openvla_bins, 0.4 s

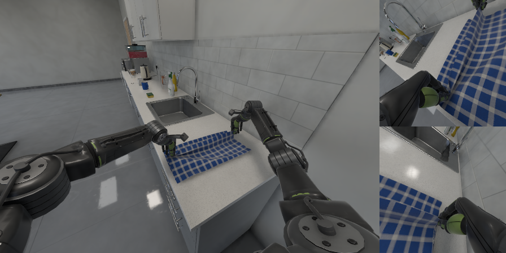R 282 37 799, 1 90 43, -17 -43 89, 0, tips 16 48 124, 22 55 127, 6 43 122, -12 47 122, -28 49 109. L -91 138 641, 0 87 49, -16 48 -86, 0, tips 17 -47 124, 22 -55 127, 5 -48 126, -12 -47 122, -28 -49 109. Head -28 33. Camera 525, 0 -83 -55

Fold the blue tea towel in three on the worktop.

127 128 129 127 129 129 0 128 128 128 128 128 128 128 128 128 128 128 128 128 128 128 127 128 129 126 128 128 0 128 128 128 128 128 128 128 128 128 128 128 128 128 128 128 128 128
